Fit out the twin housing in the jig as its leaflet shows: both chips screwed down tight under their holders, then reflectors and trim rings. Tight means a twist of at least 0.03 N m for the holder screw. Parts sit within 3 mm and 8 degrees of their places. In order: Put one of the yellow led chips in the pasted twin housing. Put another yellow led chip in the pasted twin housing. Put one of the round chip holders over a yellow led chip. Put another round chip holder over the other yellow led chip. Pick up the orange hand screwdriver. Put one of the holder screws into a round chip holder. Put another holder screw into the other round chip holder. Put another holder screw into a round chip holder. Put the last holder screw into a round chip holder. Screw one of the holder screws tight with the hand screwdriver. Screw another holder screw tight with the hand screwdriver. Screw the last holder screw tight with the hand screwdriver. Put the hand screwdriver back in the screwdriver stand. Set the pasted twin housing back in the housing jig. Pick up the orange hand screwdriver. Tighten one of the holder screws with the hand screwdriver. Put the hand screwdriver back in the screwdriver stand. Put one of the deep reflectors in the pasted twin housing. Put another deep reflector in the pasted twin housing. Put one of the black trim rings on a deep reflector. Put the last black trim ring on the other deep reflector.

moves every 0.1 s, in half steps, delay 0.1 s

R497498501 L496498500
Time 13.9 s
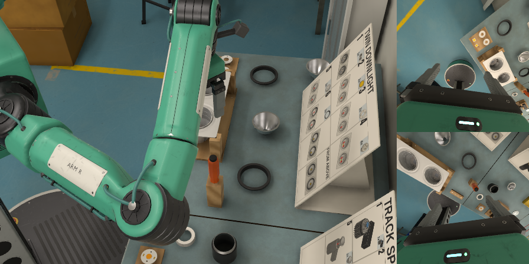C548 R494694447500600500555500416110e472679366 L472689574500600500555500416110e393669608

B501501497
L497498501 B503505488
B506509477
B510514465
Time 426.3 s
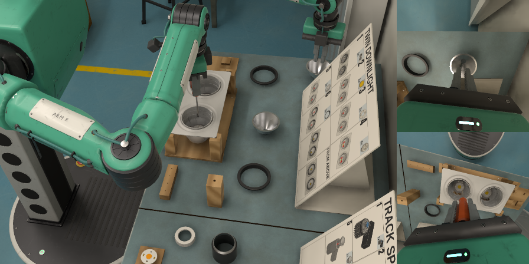C548 R487726491499600501476499597025e459689404 L577753545500600500594500465009e495697590

R502452533501468498500
R507460548501468498500
R511476565500466500500
R512496569500466500500
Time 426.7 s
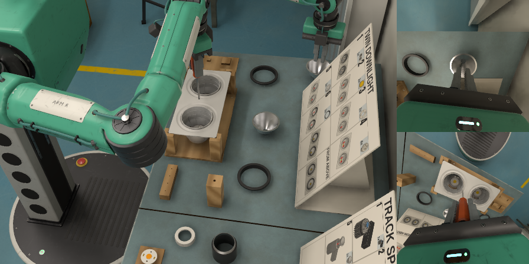C548 R488717499499600500454499589025e462679410 L577753545500600500594500465009e496698590

R511512566501466498500
R510524557501466498500
R506538541501468498500
R502548527501470498500
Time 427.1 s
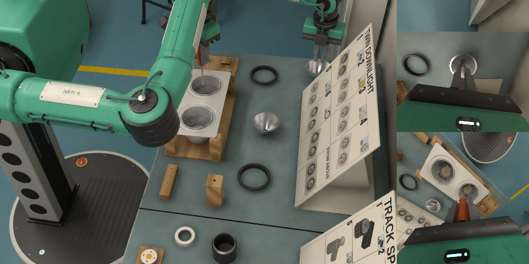C548 R491720513499600500434500575025e467679423 L578753545500600500594500465009e496698590

R500550511501474498500
R499546504501476498500
R496538499501480498500
R498532499500484500500
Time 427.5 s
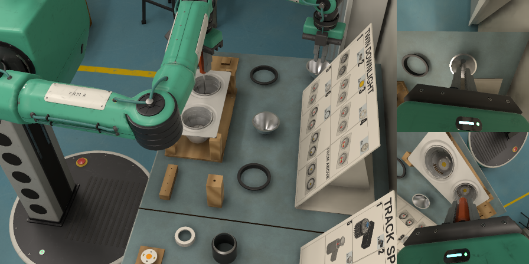C548 R491731515500600500420500561025e469685426 L578753545500600500594500465009e496698590

R498518499500490500500
hold
hold
hold
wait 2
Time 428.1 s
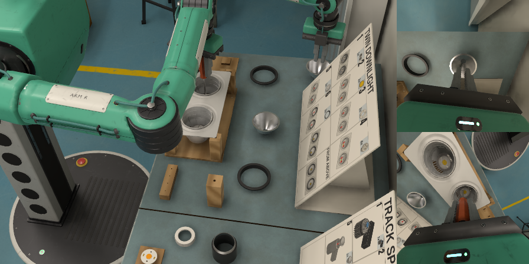C548 R491735515500600500417500556025e469688425 L578753545500600500594500465009e496698590

hold
R497498497
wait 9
R498496499
hold
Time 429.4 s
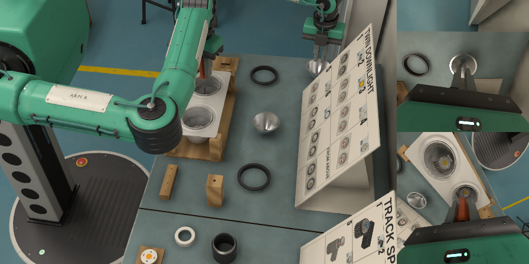C548 R491735515500600500417500556025e469688425 L578753545500600500594500465009e496698590

R498496499
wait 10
R496500499
R496502499
R498502499
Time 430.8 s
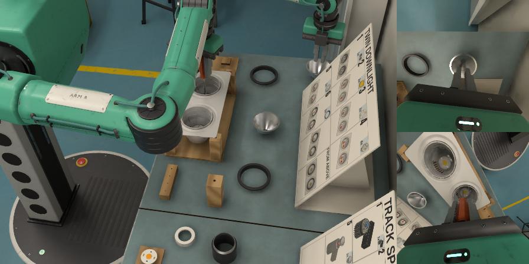C548 R491734515500600500417500556025e469688425 L577753545500600500594500465009e496698590

R498502499
hold
R498502499
hold
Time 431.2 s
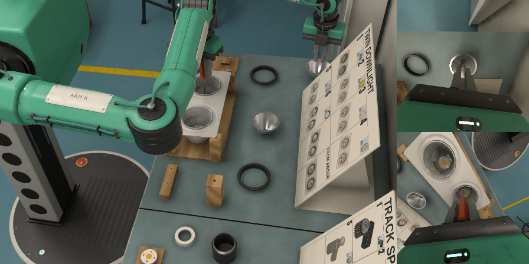C548 R491735515500600500417500556025e469688425 L578753545500600500594500465009e496698590

R496502499
R496502499
hold
R498500499
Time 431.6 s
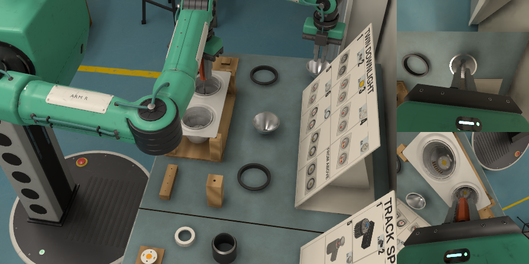C548 R491736515500600500417500556025e469688425 L577753545500600500594500465009e496698590

R498502499
R498502499
R498502499
hold
R498498499
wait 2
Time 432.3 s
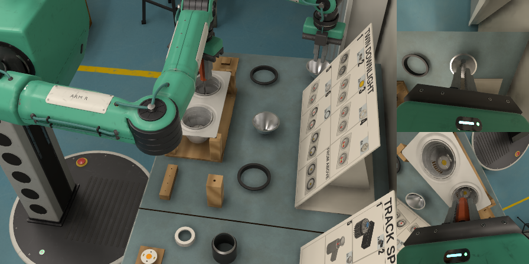C548 R491736515500600500417500556025e469689425 L577753545500600500594500465009e496698590

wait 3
R498500499
R498502499
R498504499
hold
hold
R498502499
hold
hold
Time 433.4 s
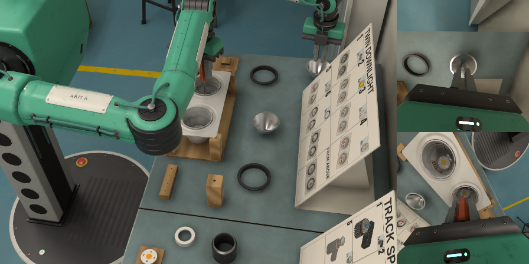C548 R491736515500600500417500556025e469689425 L577753545500600500594500465009e496698590

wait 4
R496502499
R497502497
hold
hold
hold
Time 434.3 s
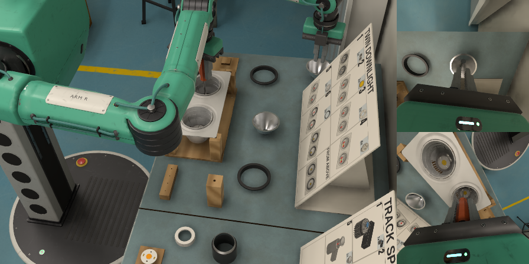C548 R491736515500600500417500556025e469689425 L577753545500600500594500465009e496698590

hold
R498502499
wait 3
R499502497
hold
hold
R498502499
hold
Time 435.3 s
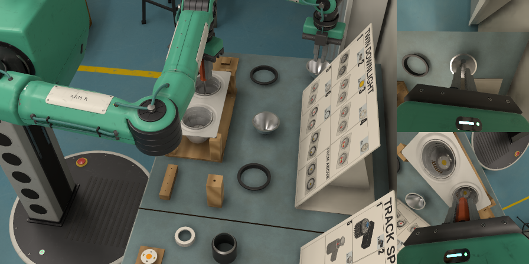C548 R491736515500600500417500556025e469689425 L577753545500600500594500465009e496698590

hold
R496502499
hold
hold
hold
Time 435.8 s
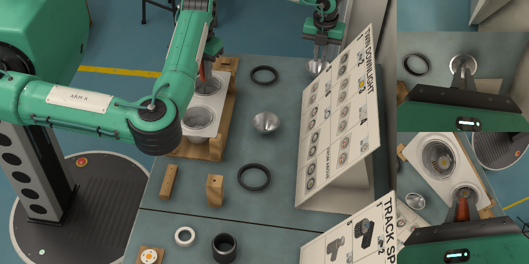C548 R491736515500600500417500556025e469689425 L577753545500600500594500465009e496698590

hold
hold
hold
R498502499
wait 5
R498498499
R498496499
R500494500499500502500
R498492499
R498492499
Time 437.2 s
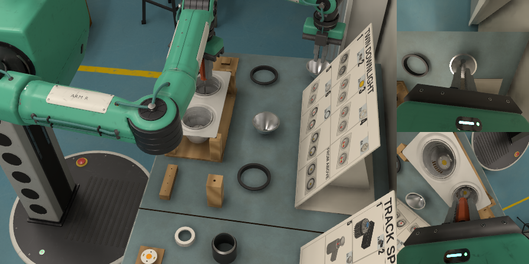C548 R492736515499600500417500556025e469689426 L578753545500600500594500465009e496698590

hold
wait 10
R497498497
hold
hold
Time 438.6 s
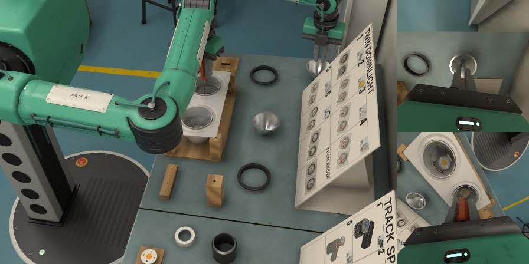C548 R492735515499600499417500556025e469688426 L578753545500600500594500465009e496698590

hold
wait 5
R498494499
R496492499
R496492499
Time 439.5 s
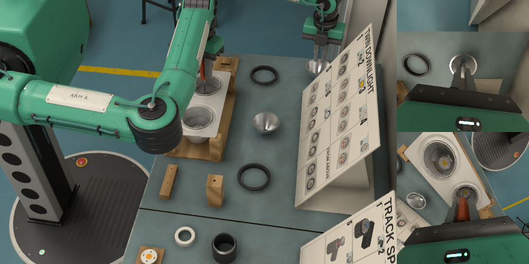C548 R492735515499600499417500556025e469688426 L578753545500600500594500465009e496698590

R497494497
hold
hold
hold
R498498499500484500500
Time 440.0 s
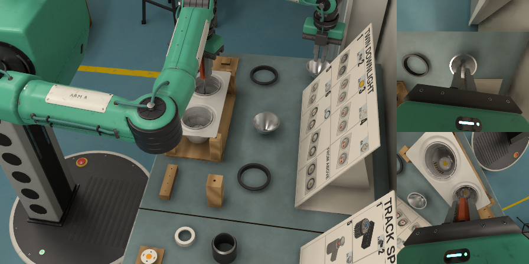C548 R491734515499600499417500556025e469687425 L578753545500600500594500465009e496698590

R497498501498454499500
R497498501498434499500
R500498500500426500500
R498498499500426500500
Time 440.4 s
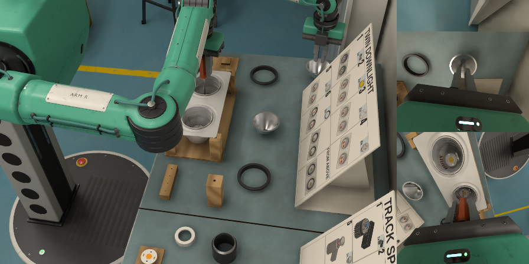C548 R491734515500600498405500530025e469687426 L578753545500600500594500465009e496698590

R499498497500428500500
R498498499500426500500
R498498499500426500500
R498498499500426500500
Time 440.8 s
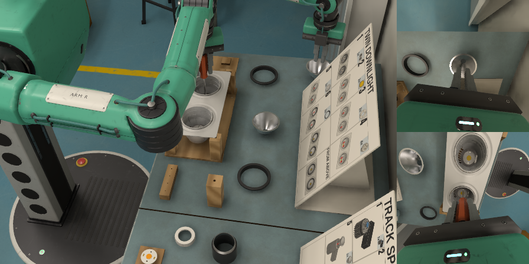C548 R492734515500600499403500477025e469687426 L577753545500600500594500465009e496698590

R498498499500428500500
R498498499500426500500
R498498499500426500500
R498498499500442500500
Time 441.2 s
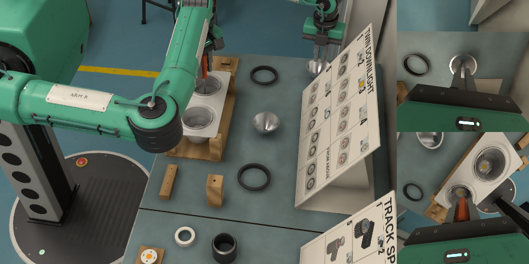C548 R492734515501600499429500429025e469688426 L578753545500600500594500465009e496698590

R498498499500470500500
hold
hold
hold
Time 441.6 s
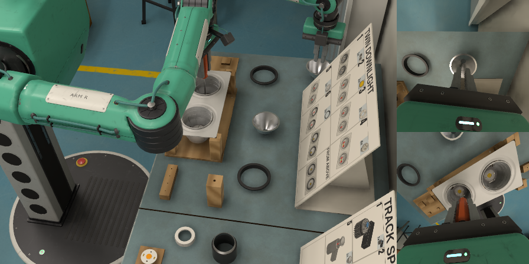C548 R492734515501600499450500413025e469688426 L578753545500600500594500465009e496698590

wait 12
R498500499
R498502499
R498504499
R498504499
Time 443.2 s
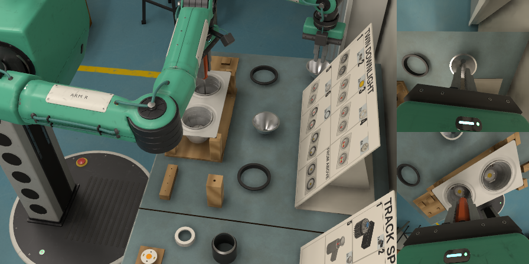C548 R492735515501600499450500413025e469688426 L578753545500600500594500465009e496698590

R496504499
R496502499
R498502499
R498504499
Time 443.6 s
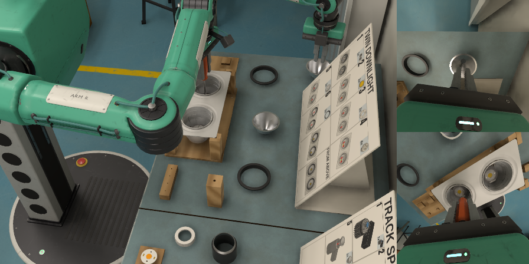C548 R492736515501600499450500413025e469688426 L577753545500600500594500465009e496698590

R498504499
R499504497
hold
hold
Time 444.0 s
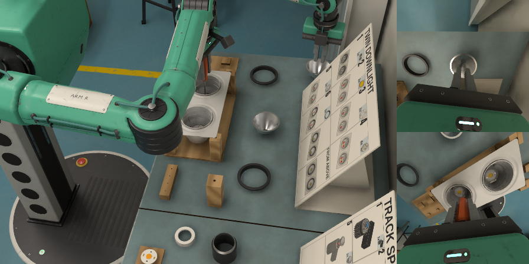C548 R492736515501600499450500413025e469689426 L577753545500600500594500465009e496698590

hold
hold
hold
R498498499500500500500
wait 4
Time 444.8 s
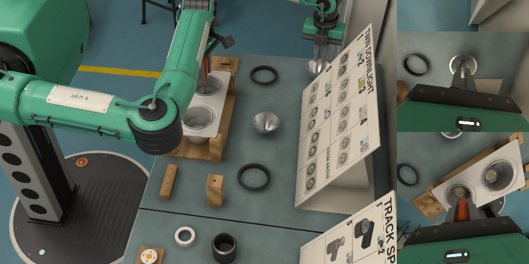C548 R492736515501600499450500413025e469689426 L578753545500600500594500465009e496698590

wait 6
R496500499
R496502499
R498504499
R498504499500504500500
